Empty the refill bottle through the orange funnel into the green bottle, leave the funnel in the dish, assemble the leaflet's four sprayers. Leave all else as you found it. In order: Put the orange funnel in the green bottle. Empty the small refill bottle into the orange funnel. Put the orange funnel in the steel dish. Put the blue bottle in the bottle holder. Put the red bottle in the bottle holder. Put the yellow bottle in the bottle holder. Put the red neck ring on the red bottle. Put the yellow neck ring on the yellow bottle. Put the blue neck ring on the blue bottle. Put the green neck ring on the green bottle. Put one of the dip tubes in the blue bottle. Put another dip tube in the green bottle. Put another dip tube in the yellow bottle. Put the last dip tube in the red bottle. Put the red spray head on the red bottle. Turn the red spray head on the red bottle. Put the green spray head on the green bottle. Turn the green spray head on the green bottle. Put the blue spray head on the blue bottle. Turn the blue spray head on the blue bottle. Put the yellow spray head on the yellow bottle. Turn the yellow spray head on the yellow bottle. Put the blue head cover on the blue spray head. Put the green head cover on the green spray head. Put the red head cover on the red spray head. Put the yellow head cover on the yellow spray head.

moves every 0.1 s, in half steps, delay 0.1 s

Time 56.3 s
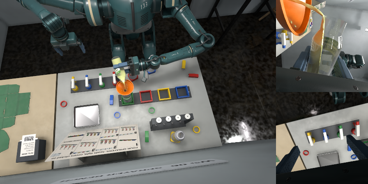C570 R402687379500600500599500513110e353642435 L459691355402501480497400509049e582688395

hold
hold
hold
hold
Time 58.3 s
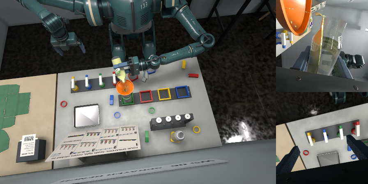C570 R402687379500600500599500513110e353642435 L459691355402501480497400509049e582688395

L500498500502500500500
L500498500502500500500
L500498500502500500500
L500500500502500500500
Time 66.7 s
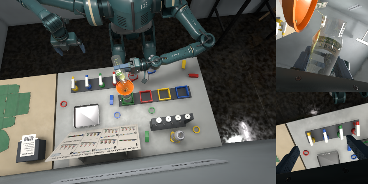C570 R402686379500600500599500513110e353642435 L460688354402498480505401484049e582687395

hold
hold
hold
hold
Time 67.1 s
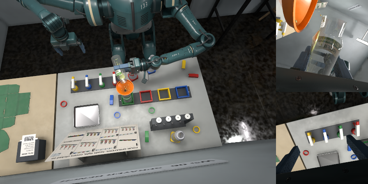C570 R402687379500600500599500513110e353642435 L460688354402498480505401484049e582687395

hold
hold
hold
hold
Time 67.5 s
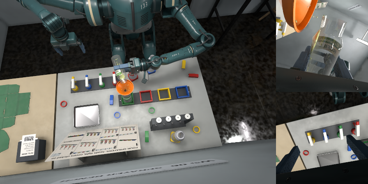C570 R402686379500600500599500513110e353642435 L460688354402498480505401484049e582687395

hold
hold
hold
hold
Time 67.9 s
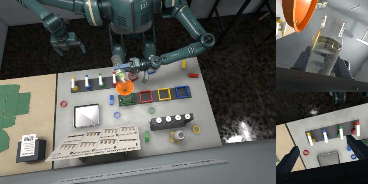C570 R402686379500600500599500513110e353642435 L460688354402498480505401484049e582687395

hold
hold
hold
hold
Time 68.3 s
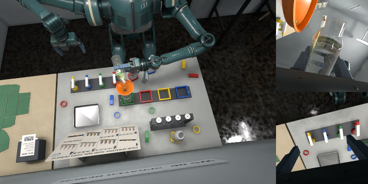C570 R402686379500600500599500513110e353642435 L460688354402498480505401484049e582687395

hold
hold
hold
hold
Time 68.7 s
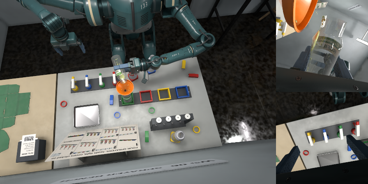C570 R402686379500600500599500513110e353642435 L460688354402498480505401484049e582687395

hold
hold
hold
hold
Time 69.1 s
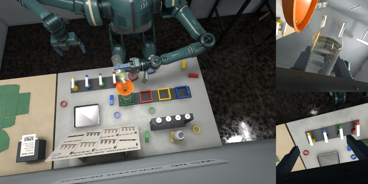C570 R402686379500600500599500513110e353642435 L460688354402498480505401484049e582687395

hold
hold
hold
hold
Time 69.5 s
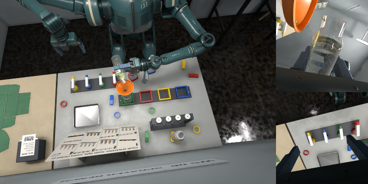C570 R402686379500600500599500513110e353642435 L460688354402498480505401484049e582687395

hold
hold
hold
hold
